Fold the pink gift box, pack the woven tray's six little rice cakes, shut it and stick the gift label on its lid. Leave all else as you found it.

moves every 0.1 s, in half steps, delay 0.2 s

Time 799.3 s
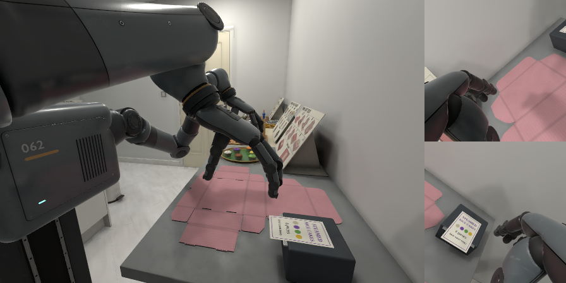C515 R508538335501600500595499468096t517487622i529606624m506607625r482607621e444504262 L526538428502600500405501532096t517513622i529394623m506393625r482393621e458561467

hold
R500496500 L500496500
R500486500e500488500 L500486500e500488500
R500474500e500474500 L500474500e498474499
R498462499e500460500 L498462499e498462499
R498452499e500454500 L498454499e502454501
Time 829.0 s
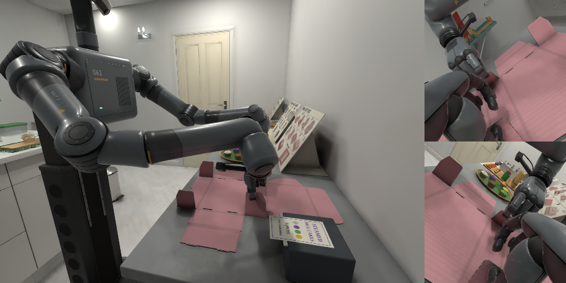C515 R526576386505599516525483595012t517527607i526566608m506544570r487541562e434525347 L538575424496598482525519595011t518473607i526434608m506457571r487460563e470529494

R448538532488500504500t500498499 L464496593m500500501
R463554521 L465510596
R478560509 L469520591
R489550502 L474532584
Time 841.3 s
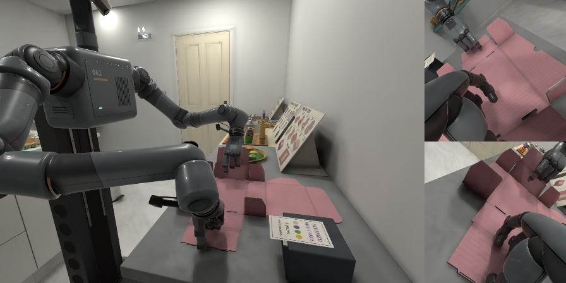C515 R490591357500600501525499597023t518519607i526573608m506544575r487540567e403529328 L517579440502600503525496597037t517490614i527417616m506456575r487460567e458536515

L507522515495500502500
Rt499500502i500502503 L502502501t499501501
R500512500 L499480480t500499498i500502497
R501500498 L498476453t500496500i500504500r500500499
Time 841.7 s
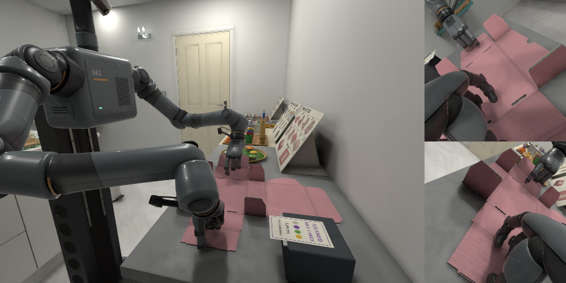C515 R490591358500600501525499597023t517519607i526573608m506544575r487540567e403529328 L519584445501600499525501597037t517490614i527417616m506456575r487460567e456537517

R499486496 L500482430t500491499i499509499m500500497r500500497
R498474487505500498500i500503501 L503488416t501484497i499515497
R495466477510500497500t500500499i500500499 L504490418t500499494i500501494m500500501r500500501
R491474471514500497500t501500499 L500494436t500502500i500497500m500500502r500500501
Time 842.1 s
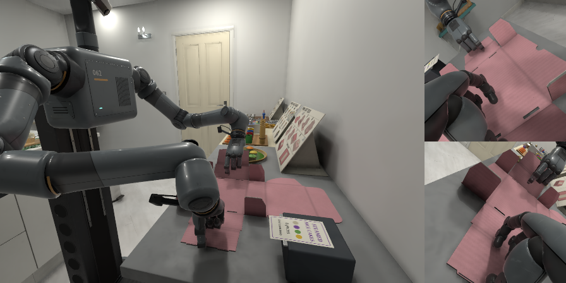C515 R490589357500600501525499597023t517519609i526574611m506544575r487540567e402529327 L518580436500600498525501597031t517486614i527421615m506456574r487460566e458537513

R493486472514500497500i500499499 L499496457t499505497i500495497m500500502r500500502
R495496483i500499499 L501500479t500503498i500498498m500500501
R498498495503500499500
L500500500
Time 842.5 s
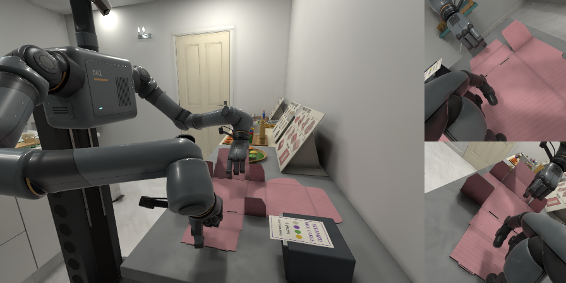C515 R489584352503600509525490596023t517519608i526574610m506544575r487540567e400527326 L519579422500600499525501597026t517483611i527424612m506456574r487460566e463536504

hold
R500500500
Lt500502503i500496505m500500504
Lt500508511i501487513m500495522
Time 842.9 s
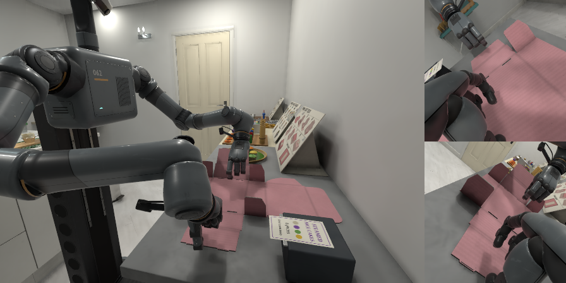C515 R489584351503599511524489596023t517519608i526573609m506544575r487540567e399527325 L519579421500600498525501597028t517485608i527423609m506456575r487460567e463536503

Lt499519514i502478514m500473542
Lt500525510i502477508m500448543
Li501487501m500448525
Lm500463507
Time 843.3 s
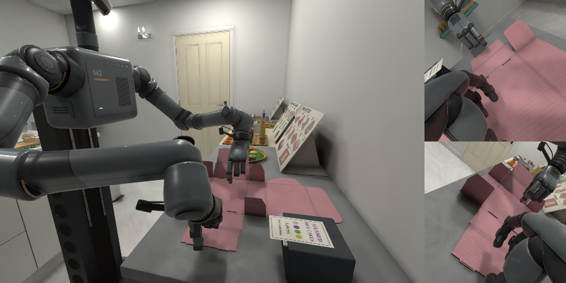C515 R489584351503599511525489596023t517519608i526573609m506544575r487540567e399527325 L519579421500600498525501597048t517494619i528408622m506451600r487460567e463536503

Lt500503499i500498500m500482499
hold
hold
Lm500499500
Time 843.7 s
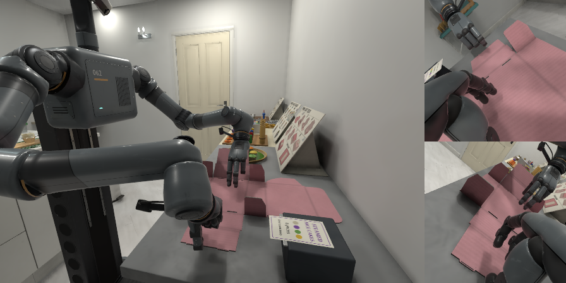C515 R489584351503599511524489596023t517519608i526573609m506544575r487540567e399527325 L519579421500600498525501597096t517512622i529394623m506396625r487460567e463536503

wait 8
L500510500t500498501i500503501m500503500
R500502500 L498520499t500494502
R501514503 L498526499i500504501m500505500
R501528503 L499526497t500492502i500504501m500502500
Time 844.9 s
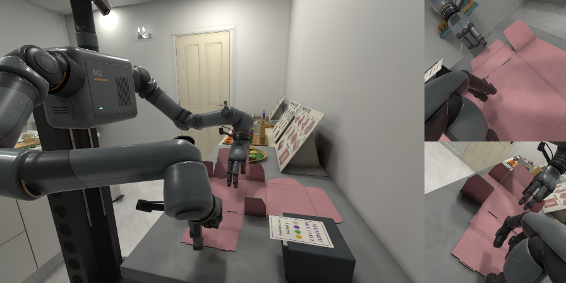C515 R489584351503599511524489596023t517519608i526573609m506544575r487540567e399527325 L519579421500600498525501597096t517512622i529394624m506393624r487460567e463536503

R501528503 L501526498t500482503i499509502m500507501r500500498
R502522501 L501526498t500495500i500505500m500505500r500499500
R502516501 L499524497m500505500r500500501
R501512503 L498524499t500504498i500501499m500505500r500500501
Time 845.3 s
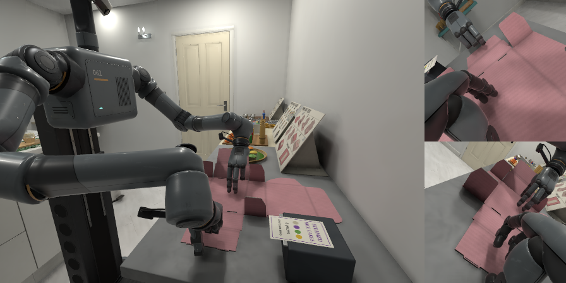C515 R489589352503599511524489596023t517519608i526573609m506544575r487540567e400529327 L519585421500600499525501597086t517502625i528401625m506398625r487460566e462537502

R502506505 L499524502t500497500i500502500m500504500
R505504510 Lt501479500i499511501m500512500r500500497
R508504513 Lt501469499i499515501m500516500
R508504513 Lt501475500i499512501m500513500r500500497
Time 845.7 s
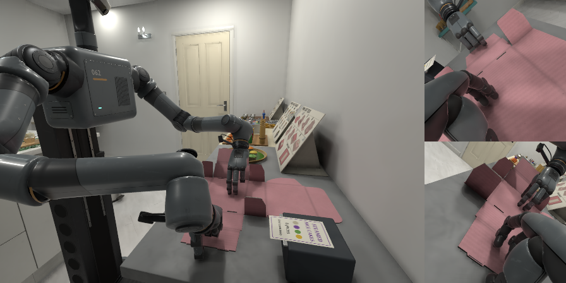C515 R489590352504599510524489596023t517519608i526573609m506544575r487540567e401530328 L518587419502600498525502597081t517502624i528405625m506404624r487460567e462538501

R505504508 Lt501485500i499508500m500502500r500500497
Lt501496500i500503500m500495501r500500497
Lt501500500i500501500m500493501r500500497
Rt500502499 Lt501502500r500500497
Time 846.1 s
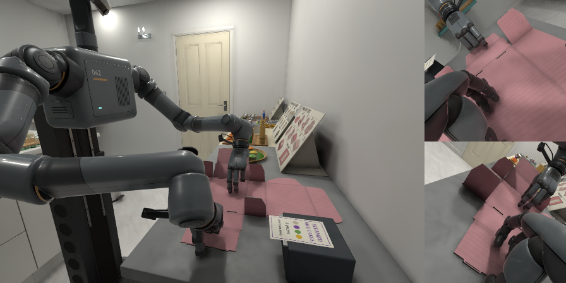C515 R490590354504599510524489596024t518518608i526573609m506544575r487540567e401530328 L519586420501600499525501597060t516490624i528410625m506417624r487460563e462537501

Lt501504500i500498500m500494500r500499498
R504496501 Lt501505500
R503486503 Lt501505500i500497500m500496500r500499501
R505478504 Lt500505500i500496500m500497500r500500503
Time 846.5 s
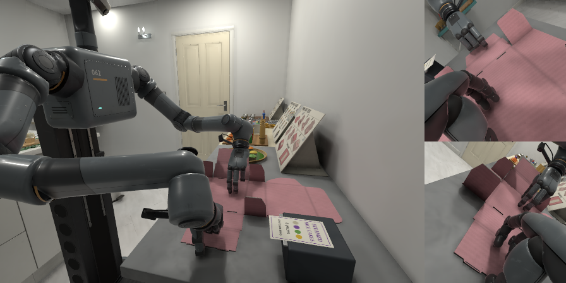C515 R490590354504599510525489596024t517518608i526573609m506544575r487540567e401530328 L518586420501600498525501597064t516492624i527411625m506412624r487459559e462538501

R504476506 Lt500506500r500500503
R505472508t500502500 Lr500501503
R507470511 Lr500501503
R507470515t500503499
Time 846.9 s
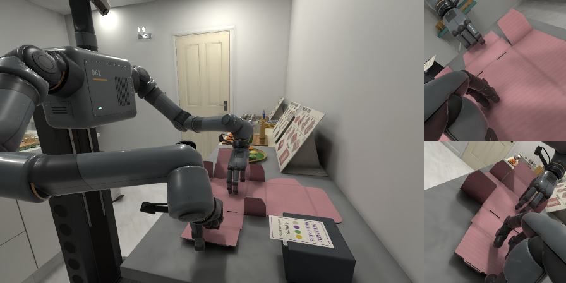C515 R490587355504599510525489596024t517518608i526573609m506544575r487540567e400529327 L518586419501600498525502597067t516493624i527412625m506407624r487459561e462538501

R508472518 Li501494499
R508476520 Lr500500501
R508484518
R505502498t500501500
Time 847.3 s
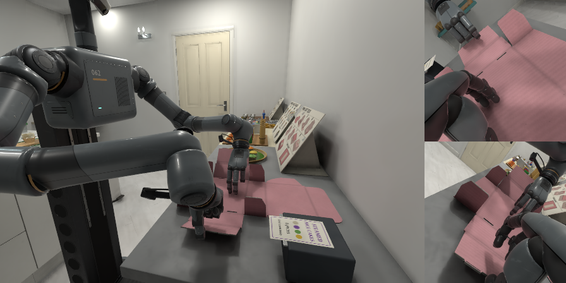C515 R490580356504599510525489596024t517518608i526573609m506544575r487540567e400528326 L518586419501600498525502597068t516494624i527412625m506407624r487460564e462538501

R501520479502500501500t500499501
R497536467506500500500t500498501 Lt501505500
R495544466511500500500
R497546478511500498500
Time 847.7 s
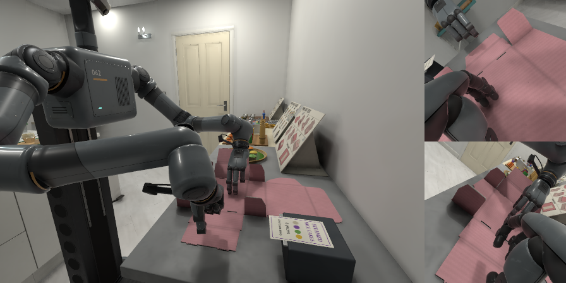C515 R490580357504599511525489596022t517521607i526573609m506544575r487540567e401528326 L518586419502600499525501597071t516495624i528407624m506407624r487460565e462538501

R501542492512500496500 Lr500500501
R506526506510500497500
R508508513507500498500
R508494513511500498500
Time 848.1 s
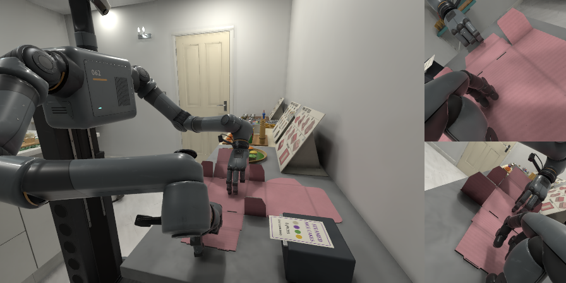C515 R489589352505598520524480595023t517519608i526573609m506544575r487540567e400531328 L518586419502600499525501597072t516495624i528407624m506407624r487460565e462538501

R505486508516500497500
R506482502518500496500
R504480501521500495500
R504474506524500494500e500500500
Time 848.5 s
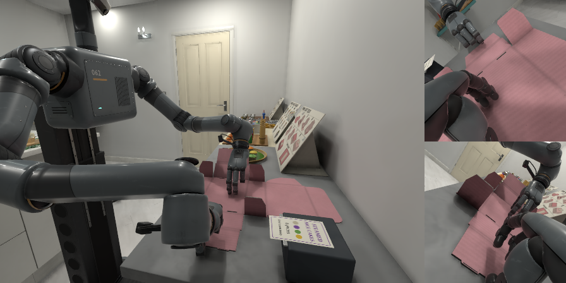C515 R490588354507596528523471593023t517519608i526573609m506544575r487540567e401532330 L518586419502600499525501597072t516495624i528406624m506407624r487460566e462538501

R505466510524500494500
R509458516518500496500
R511454527
R515450540
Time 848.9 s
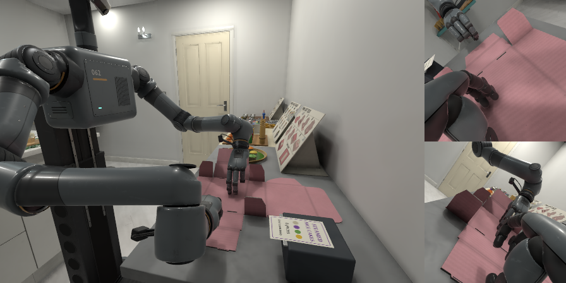C515 R490582356512589543522455587023t517519608i526573609m506544575r487540567e400532330 L518586419502600499525501597072t516495624i528406624m506407624r487460566e462537501

R516452550497500501500t500497500i500503500
R515460559488500504500t500496500i500505500
R516466563476500508500t500498500i500502500
R517468570467500509500t500494505i500506505
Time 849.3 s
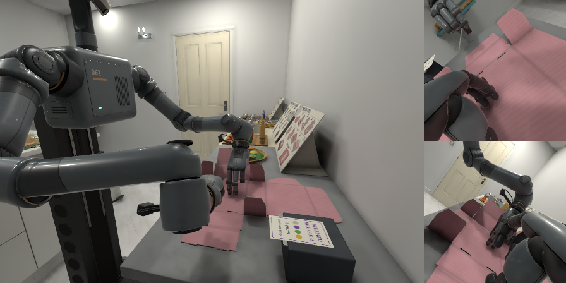C515 R492571364512588546521453585024t517518608i526574609m506544575r487540567e400532329 L518586419502600499525501597072t516495624i528406624m506407624r487460566e462537501

R520468575465500509500t500497502i500502502
R520474580468500507500t500495505i500505505
R523484585471500509500
R522498587474500508500
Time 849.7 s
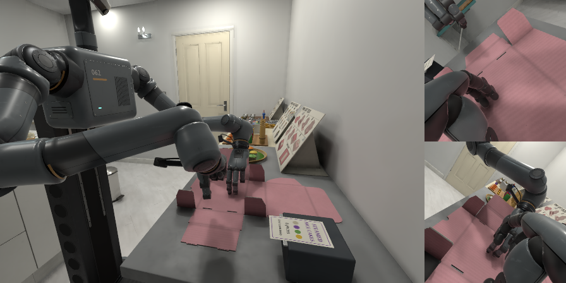C515 R495564378507596526524474594033t517512611i527580612m506544575r487540567e405528327 L518586419502600499525501597072t516495624i528406624m506407624r487460566e462537501

R520508586475500506500
R518518579476500506500
R516522567479500505500
R513524552482500504500
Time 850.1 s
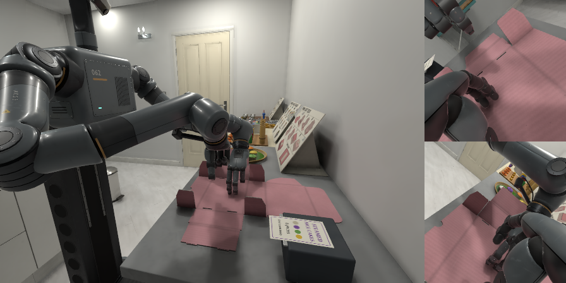C515 R498562395501600505524495597037t517510614i527583615m506544575r487540567e417526332 L518586419502600499525501597072t516495624i528406624m506407624r487460566e462537501

R508520537487500502500
R503500514
R500478494503500499500t500501500i500499500
R498458482509500499500t500500499i500499499
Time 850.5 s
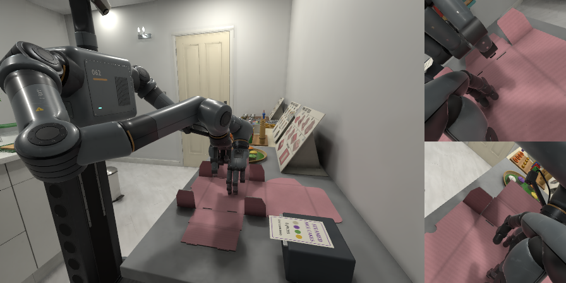C515 R500567406498600492524509597037t517510614i527583615m506544575r487540567e426526339 L518586419502600499525501597072t516495624i528406624m506407624r487460566e462537501

R497448480511500500500t500501499
R497444478510500497500t501503500i500497500m500500499
R491448478508500496500t500502497i500498497
R464466476503500491500t500503500i500497500
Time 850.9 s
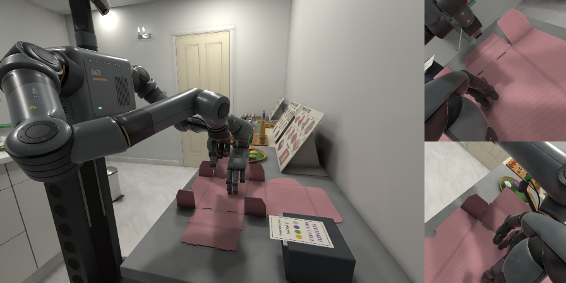C515 R499558404499600496525504597036t517511613i527582615m506544575r487540567e425524336 L518586419502600499525501597072t516495624i528406624m506407624r487460566e462537501

R437488473499500485500t500508499i499493498m500500497r500500498e424496451
R419502471496500482500t500501498i500500499m500500501r500499500
R417510470495500479500t501505499i500495498m500500499r500500499
R432524471494498481500t500496497i500503497m500500502r500500501
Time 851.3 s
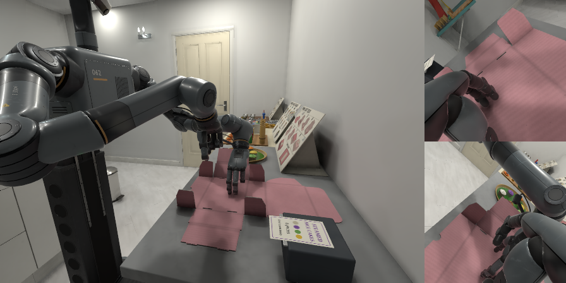C515 R491551398507600499525499597029t517515613i527578614m506544574r487540566e415522328 L518586419502600499525501597072t516495624i528406624m506407624r487460566e462537501

R450540469493498483500t500500499i500499499
R470552470495500485500t500508498i499492497m500500498r500500498
R486554474496500488500t500499500i500500499m500500501r500500501
R495548479497500490500t501506497i500495497m500500499r500500499
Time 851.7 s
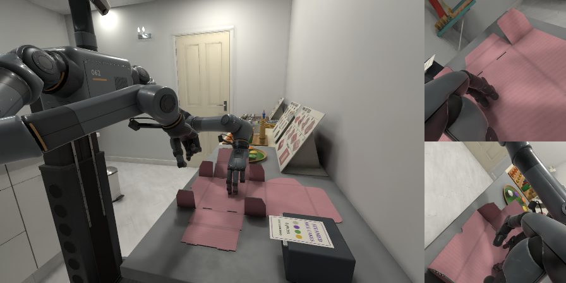C515 R476555391522597495524500597028t517516610i527577611m506544575r487540566e393521320 L518586419502600499525501597072t516495624i528406624m506407624r487460566e462538501

R497538486498500493500t500495499i501506500m500500502r500500502
R500522494t500496499m500500501r500500501
hold
hold
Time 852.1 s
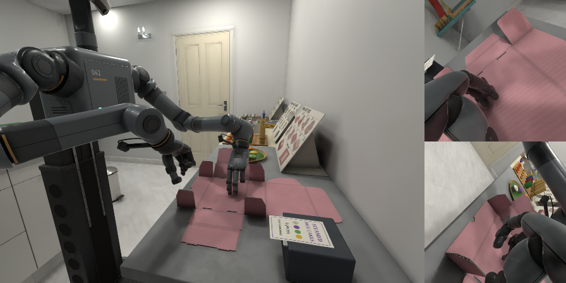C515 R473565387530595493524499597021t518520608i526572608m506544574r487540566e383521320 L518586419502600499525501597072t516495624i528406624m506407624r487460566e462538501

hold
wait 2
R506502500
R508502501
hold
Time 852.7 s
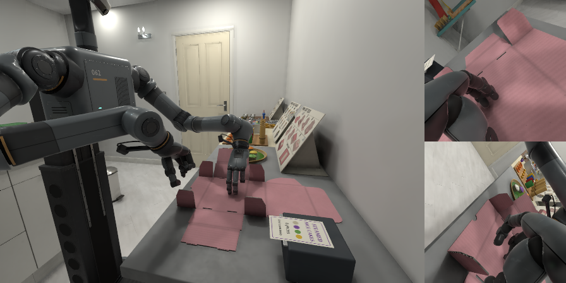C515 R473566386530595493524500597029t518515608i527577609m506544575r487540567e382521320 L518586419502600499525501597072t516495624i528406624m506407624r487460566e462538501

R506502502
hold
hold
R516506486502500505500i500499500
R528508470507500511500
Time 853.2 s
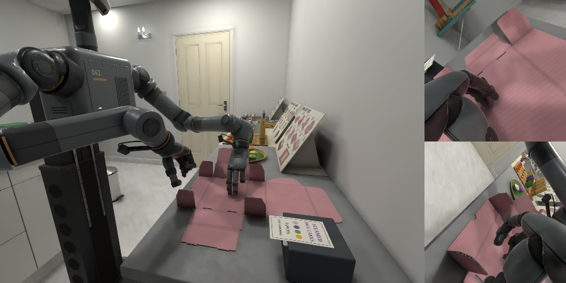C515 R474566386530595493524500597029t518515608i527577609m506544575r487540567e383522320 L518586419502600499525501597072t516495624i528406624m506407624r487460566e462538501

R544510448511500517500t500503499i500497499m500500499r500500499
R557510431513498522500t500502500i500498500m500500499r500501500
R563514421515498524500t500503499i500497499r500500499
R562518416516500525500t500507499i499494498m500500497r500500497
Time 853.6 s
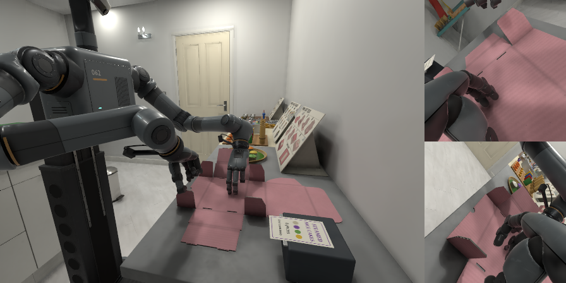C515 R479567378522598498524496597027t518517608i527576609m506544575r487540566e386520319 L518586419502600499525501597072t516495624i528406624m506407624r487460566e462538501

R547528417513500522500t500501500i500499500m500500501r500499500
R530538422509500516500t500504500i500496500m500500499r500500499
R511550434505500508500t499498500i500502501m500500502r500500502
R499556449t500498500
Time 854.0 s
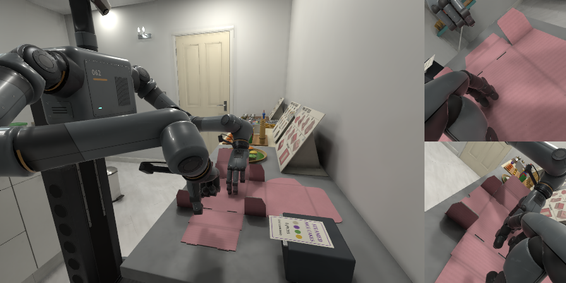C515 R489572361505599509525490596021t518521607i526572608m506544574r487540565e398520321 L518586419502600499525501597072t516495624i528406624m506407624r487460566e462538501

R496552469
R500542489
R502524501
R504510501
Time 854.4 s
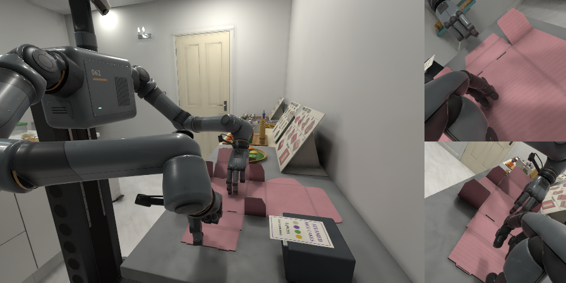C515 R489582352503599511525488596023t517519607i526573609m506544575r487540567e400522322 L518586419502600499525501597072t516495624i528406624m506407624r487460566e462538501

hold
hold
R505516504
R507530505499498502500
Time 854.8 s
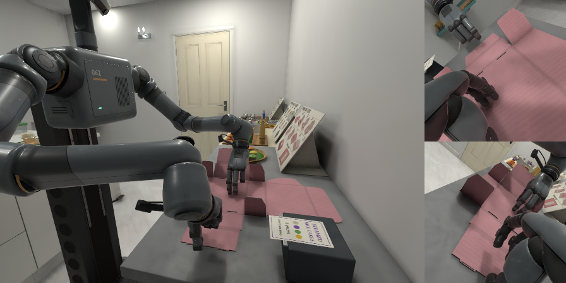C515 R489584352503599511525489596023t518519607i526573609m506544575r487540567e400524323 L518586419502600499525501597072t516495624i528406624m506407624r487460566e462538501

R507532505
R506526502
R504520501
R505514504
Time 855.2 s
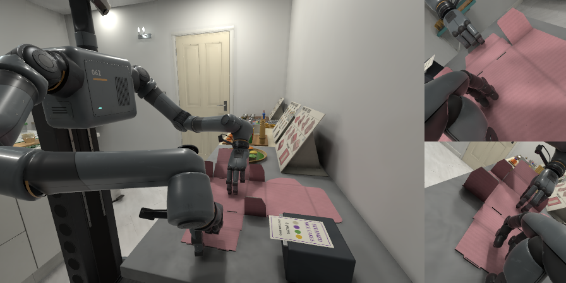C515 R490589352503599511524489596023t518519607i526573609m506544575r487540567e402525325 L518586419502600499525501597072t516495624i528406624m506407624r487460566e462538501

R506508506
R507508511t499500501
R507506515
R507506517
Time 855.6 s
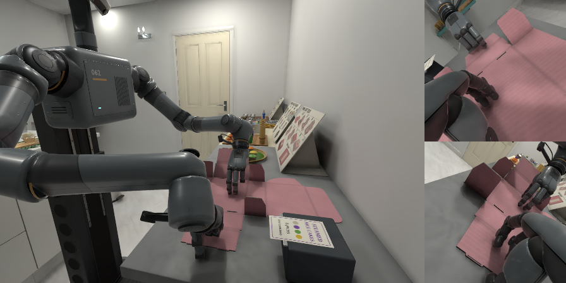C515 R490591353503599510524489596023t518519607i526573609m506544575r487540567e402526325 L518586419502600499525501597072t516495624i528406624m506407624r487460566e462537501

R506508513
R505508508
hold
hold
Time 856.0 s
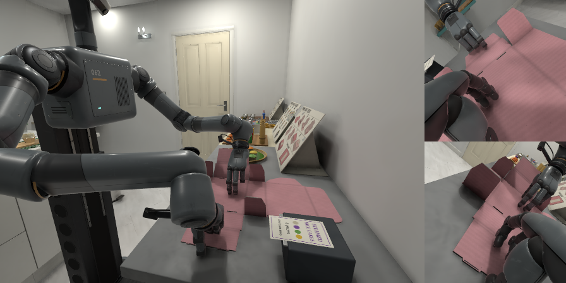C515 R490591354503599510524490596024t517518607i526573609m506544575r487540567e403526326 L518586419502600499525501597072t516496624i528406624m506408624r487460566e462538501

R504498506
R505490508t499501501
R506480506t500502500
R506474506
R505472508
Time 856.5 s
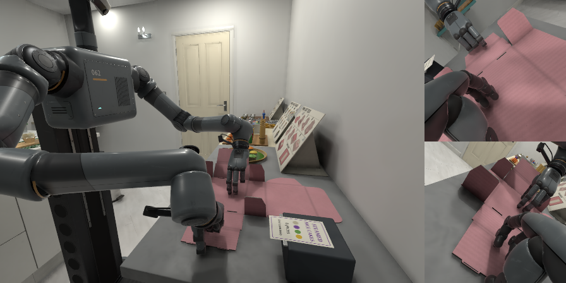C515 R490589355502599510524489596025t517517609i526573609m506544575r487540567e402526326 L518586419502600499525501597072t516496624i528406624m506408624r487460566e462538501

R507470511t500504499
R507468515
R508470520t500504498
R509474522t500505498
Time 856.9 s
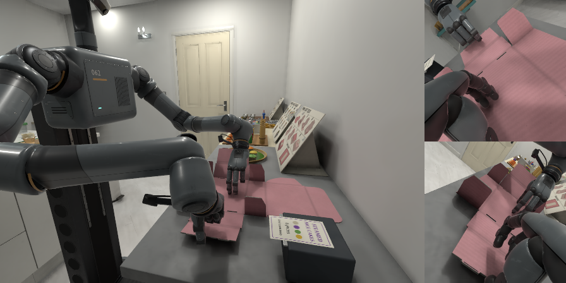C515 R490583356503599510524489596025t517517609i526573609m506544575r487540567e402524324 L518586419502600499525501597072t516496624i528406624m506408624r487460566e462538501

R510480520
R509490516t501505498
hold
hold
